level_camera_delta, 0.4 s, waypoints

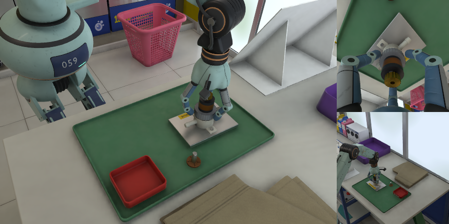R 111 466 523, -1 100 0, -69 -1 72, 60, tips 0 -38 146, 33 19 146, -33 19 146. Camera 531, 2 68 73, 100 -3 0

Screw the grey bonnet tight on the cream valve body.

R500500500500500500490t500505499i491495499m507495499
